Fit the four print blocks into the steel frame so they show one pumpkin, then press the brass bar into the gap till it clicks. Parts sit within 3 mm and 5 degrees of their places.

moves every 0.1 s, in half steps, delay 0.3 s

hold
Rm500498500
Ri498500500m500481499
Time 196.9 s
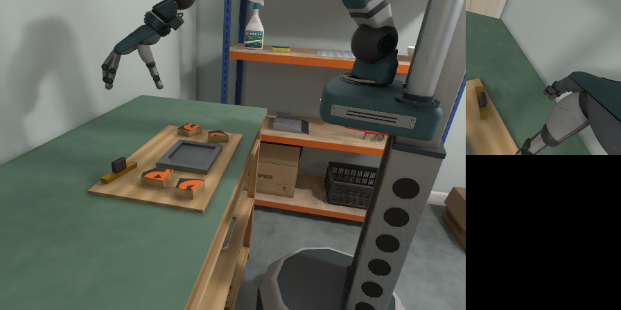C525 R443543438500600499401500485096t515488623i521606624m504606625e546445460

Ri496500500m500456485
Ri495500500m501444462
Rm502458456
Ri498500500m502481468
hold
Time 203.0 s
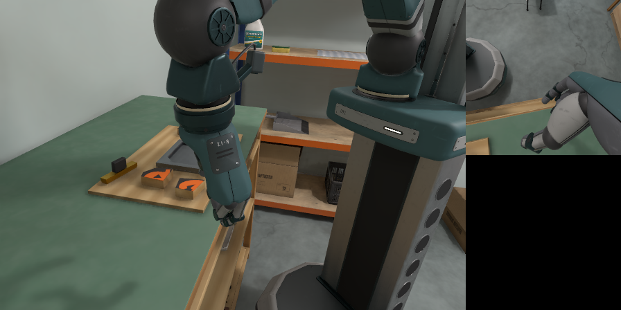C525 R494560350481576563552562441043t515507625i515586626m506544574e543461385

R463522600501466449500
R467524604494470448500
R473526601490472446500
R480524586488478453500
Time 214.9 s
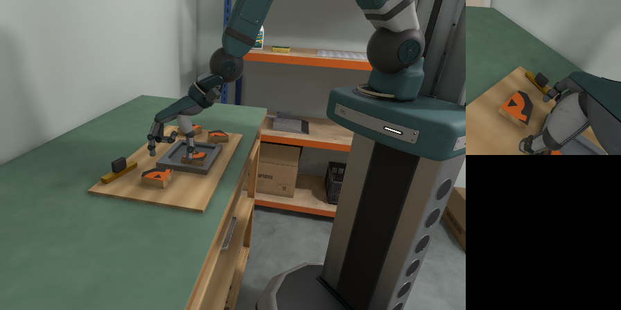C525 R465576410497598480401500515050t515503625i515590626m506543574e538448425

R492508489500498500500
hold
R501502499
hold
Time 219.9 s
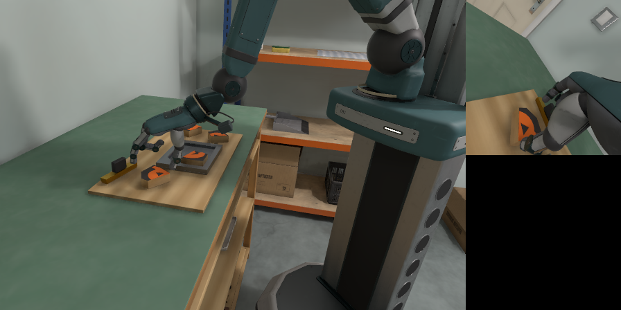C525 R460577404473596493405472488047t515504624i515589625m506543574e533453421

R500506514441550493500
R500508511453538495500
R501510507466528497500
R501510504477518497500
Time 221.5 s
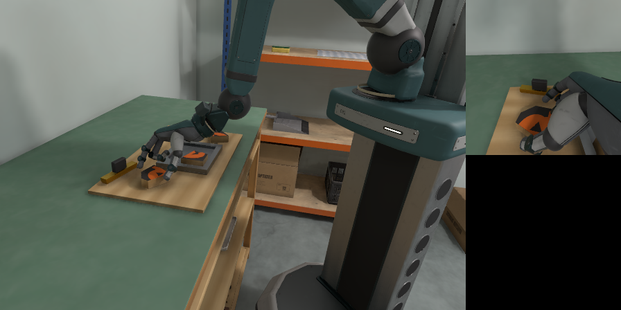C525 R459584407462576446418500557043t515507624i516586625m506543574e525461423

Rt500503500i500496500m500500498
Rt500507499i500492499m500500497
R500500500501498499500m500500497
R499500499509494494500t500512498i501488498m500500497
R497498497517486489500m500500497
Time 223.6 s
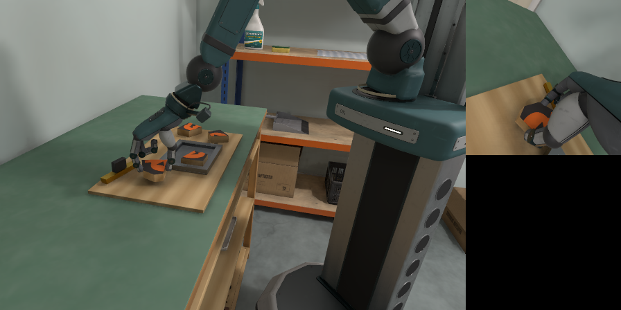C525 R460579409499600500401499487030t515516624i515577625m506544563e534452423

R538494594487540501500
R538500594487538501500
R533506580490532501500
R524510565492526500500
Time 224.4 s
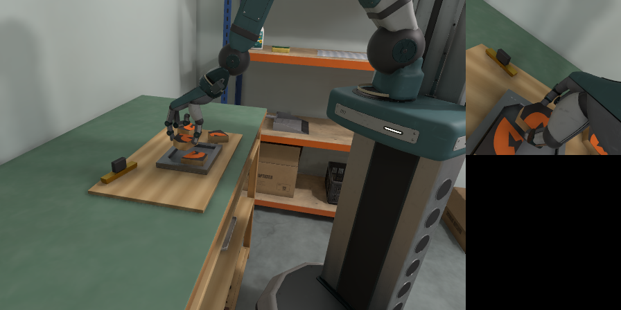C525 R473577440495599485406500533030t515516624i515577625m506544563e541446437

hold
hold
R496502501500502500500
R492508500499502501500
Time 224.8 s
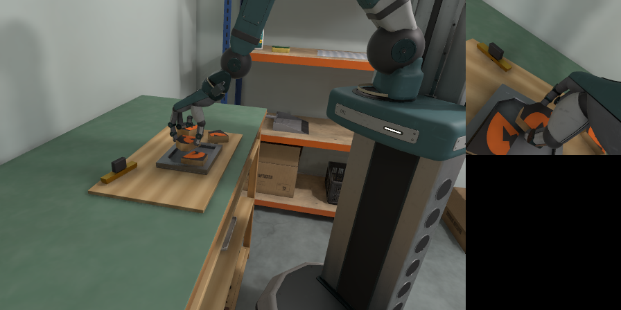C525 R473578441494599485406500535030t515516624i515577625m506544563e540447438

R492516500499502501500
R497522500
R500520500
R500516500t500508499i500492499
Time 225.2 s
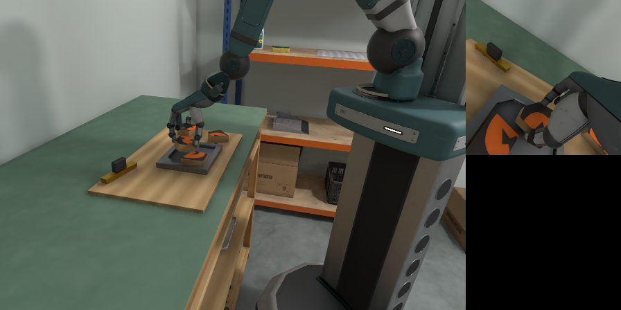C525 R472580441493598484407500536030t515516624i515577625m506544563e538448438

R500510500t500503500i500497500
Rt500499500i500501500
Rt500497500i500503500
Rt500495500i500505500
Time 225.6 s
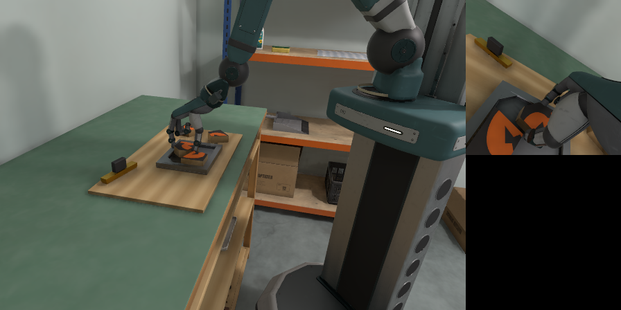C525 R472584441493598484407500536030t515515624i515577625m506544563e535450439

Rt500495500i500505500m500499505
Rt500497500m500499507
Rt500499500m500499507
R500488500m500500506
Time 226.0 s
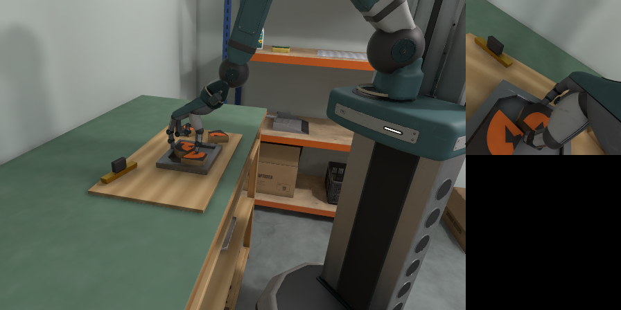C525 R472584441493598484407500536037t515511624i515581625m506544564e535451439

R500476500t500507500i500494500m500500505
R500466500t500512500i500488500
R501460501t500512500i500488500
R508458509500502500500t500502500i500498500
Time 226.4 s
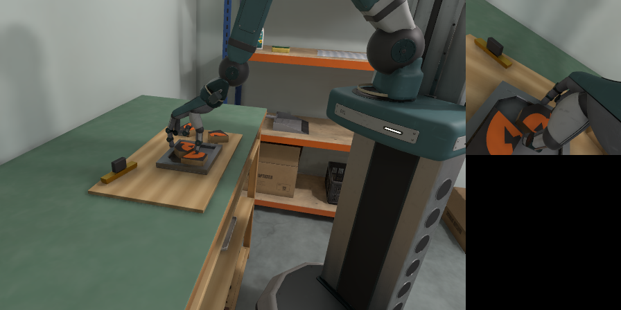C525 R472581441493598484407499536037t515511624i515582625m506543573e537449438

R519464517500506500500t501505499i501494499m500500498
R532494530499510499500t500498500i500499500m500501500
R538528536499510499500t500503499i500495499m500500499
R528548532500508500500t500502500i499500500m500500501
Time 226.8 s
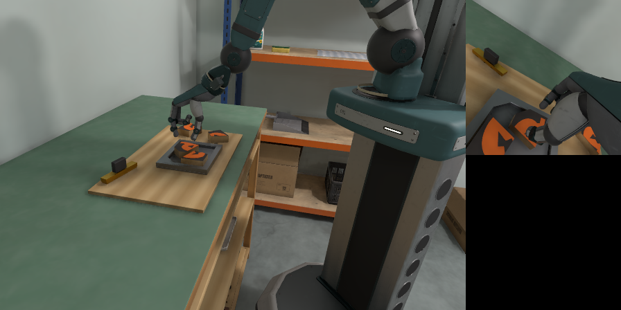C525 R474573443493598484407499538023t515520624i515573625m506543574e544443438

R515550519500504500500i500498500
R506540509500502500500i500501501
R501526501t500502500i500497500
R500512494499500501500t500499500i500501500
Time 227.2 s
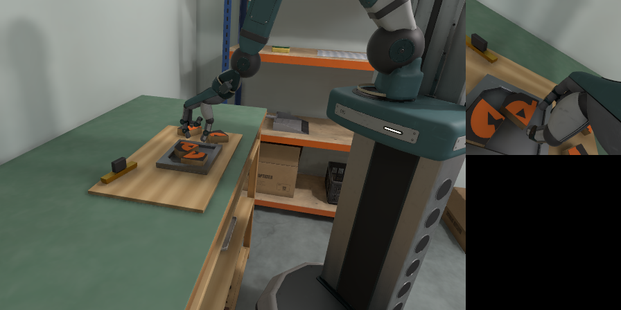C525 R479581449492598484410500543019t515523624i515570625m506543574e540447442

R499504484t500500501
R496502476496500501500
R493502470494500503500
R494500467494500503500
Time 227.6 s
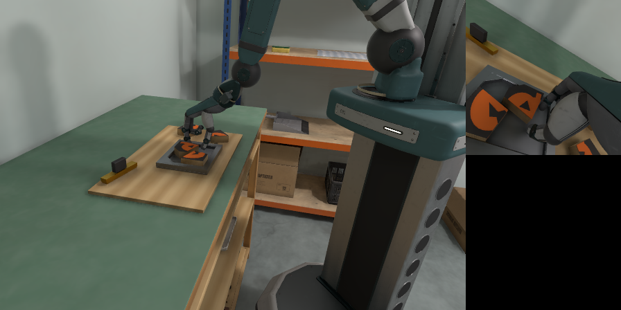C525 R479584447492598483410500543019t515523624i515570625m506543574e537449442

R494500467494500503500
R495498474494500503500
R495500480
R497500486
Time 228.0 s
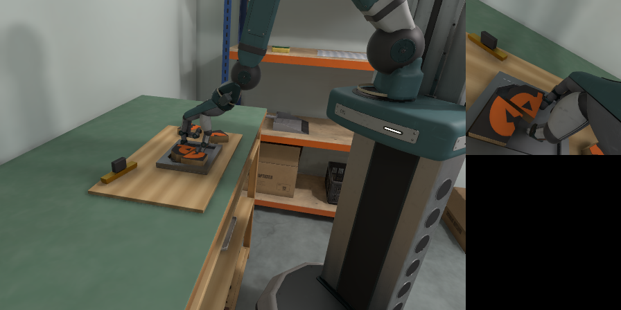C525 R478585441490597479410500543019t515524625i515571625m506543574e536450439

R500498492499500501500
hold
R500500497t500500499
hold
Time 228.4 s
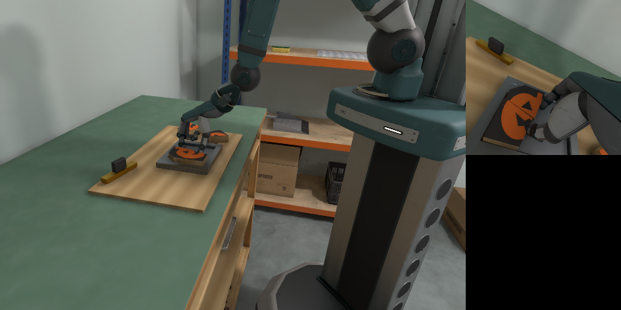C525 R478584438489597478410500543019t515524625i515571625m506543574e536450438

Rt500499499
R500500500t500499500
R503498509500502500500
R505494514500504500500
R506480509
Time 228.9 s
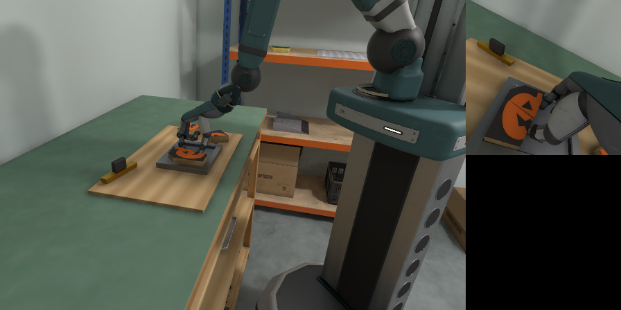C525 R478584438489597477410499543019t515523624i515571625m506543574e536450438

R501466504501498499500t501493500i500507500
R497462508510486490500t501483500i500518500
R494468517522472479500i500516500
R488476525532450467500t500489500
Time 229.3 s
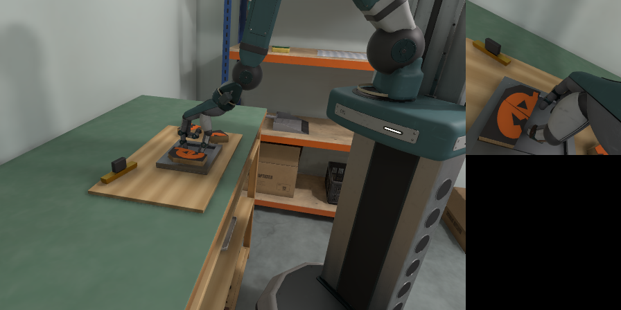C525 R478582440488597478411499545020t515523624i515571625m506543574e539447438

R485482531538432458500
R484488535536422457500
R485494537530418457500
R488496537525416457500
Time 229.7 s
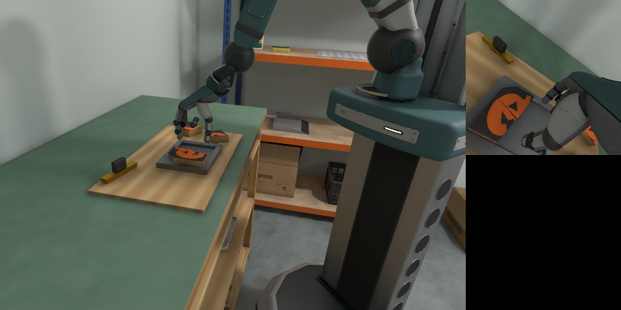C525 R478576444509599495403510520044t516507624i515587625m506543574e544444438

R491498537519414456500
R492500538512412458500
R494502539505410459500
R495502541498410460500
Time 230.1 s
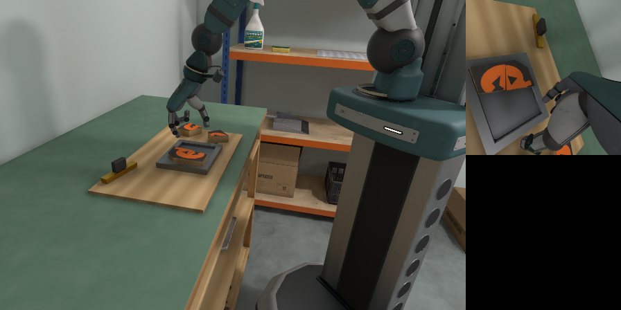C525 R476574453532590529414541469045t515506624i515588625m506543574e538449440

R496500540491412462500
R496500542484412463500
R496502545477412464500
R498504547469414466500
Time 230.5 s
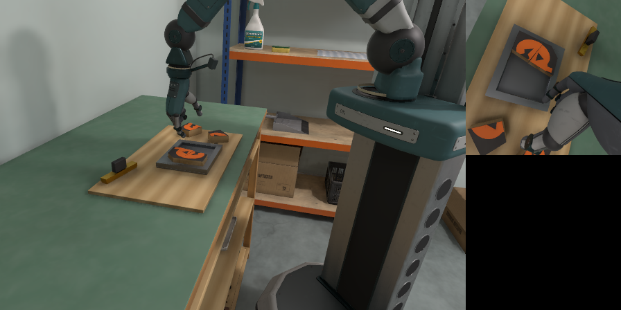C525 R474574462530580553465560429045t515506624i515588625m506543574e529457444

R496504548462416470500
R493504548454418472500
R491508548450424474500
R492512541452438479500
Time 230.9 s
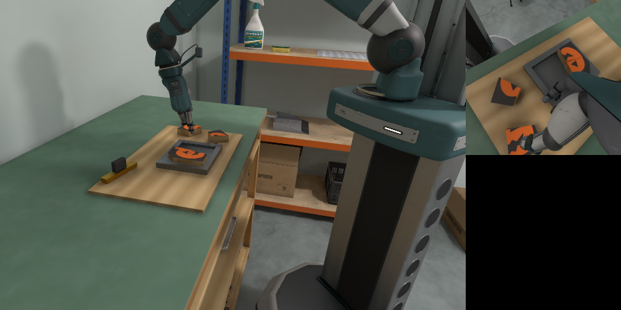C525 R473574473516584552530546417045t515506624i515588625m506543574e522469450

R492514530458454485500
R494514520470470490500
R494516511482482495500
R496512504490490498500
